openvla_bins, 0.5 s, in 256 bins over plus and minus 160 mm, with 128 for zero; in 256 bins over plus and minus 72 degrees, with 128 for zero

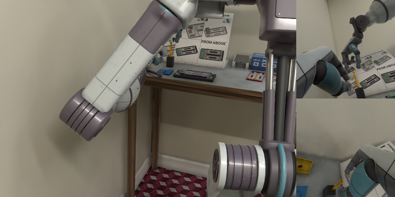R 119 -306 1564, -8 91 41, -69 -35 64, 25, tips 21 26 153, 22 90 155, 8 54 93. L 56 -198 1461, 43 5 90, 1 100 -6, 0, tips 22 -45 154, 25 -71 155, 9 -55 93. Base. Camera 1254, 3 -93 -37

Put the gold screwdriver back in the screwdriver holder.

129 122 126 128 128 128 107 128 115 128 128 142 128 128 128 128 128 128 128 128 128 128 1 128 128 128 128 128 128 128 128 128 128 128 128
